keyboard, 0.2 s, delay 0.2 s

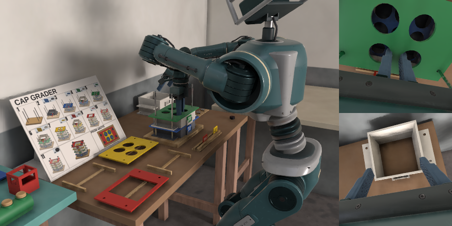R -27 444 1736, -49 82 29, 51 0 86, 92. L 45 476 1407, 0 100 0, 50 0 87, 15. Base. Camera 584, 0 32 95, 100 0 0

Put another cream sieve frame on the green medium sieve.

L> r1 z17
